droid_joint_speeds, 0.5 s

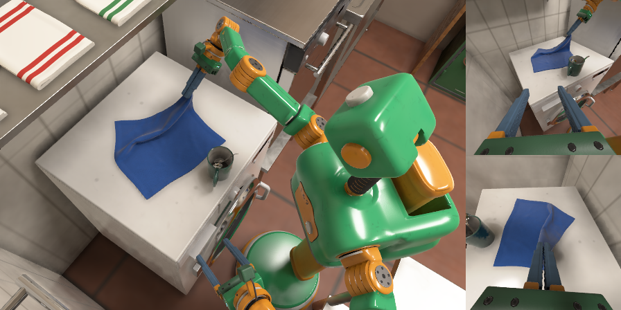R joints 116 40 101 58 93 102 -125, 354 -463 992, 59 35 -73, 52 -85 2, 3. L joints 114 70 -103 124 124 -38 154, 366 48 1055, 30 -80 -53, -94 -35 -1, 60. Torso joints 769. Camera 424 212 1837, -17 -45 -88, -97 21 8

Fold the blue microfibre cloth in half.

[0.00, 0.05, 0.20, -0.28, -0.51, 0.09, -0.35, 1.00, 0.00, 0.00, 0.00, 0.00, 0.00, 0.00, 0.00, 0.25, 0.000]
